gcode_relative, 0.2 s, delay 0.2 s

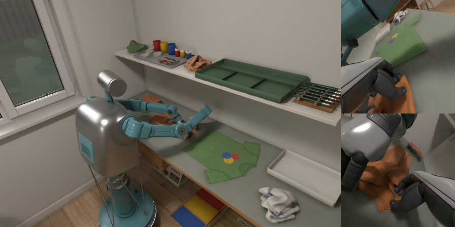R 624 -219 817, 0 1 -100, 8 100 1, 22, tips 16 30 123, 21 67 124, 4 68 124. L 504 -230 816, 0 0 -100, -28 96 0, 21, tips 15 -29 123, 21 -64 124, 4 -67 124. Base. Camera -482 -1197 1875, 57 64 -52, 71 -70 -9

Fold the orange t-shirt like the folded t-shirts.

T1 G91 G1 X0.4 Y1.4 Z-1.3 A0.0 B0.0 C0.0 S0.0
T1 M100 (thumb) 0.7 3.7 -2.0
T1 M100 (index) 0.0 -3.2 -1.4
T1 M100 (middle) 0.0 -3.0 -0.8
T2 G91 G1 X-0.7 Y2.2 Z-0.9 A0.0 B0.0 C0.0 S0.0
T2 M100 (thumb) -0.3 -1.5 0.2
T2 M100 (index) 0.6 2.5 -0.2
T2 M100 (middle) 0.9 2.5 0.3
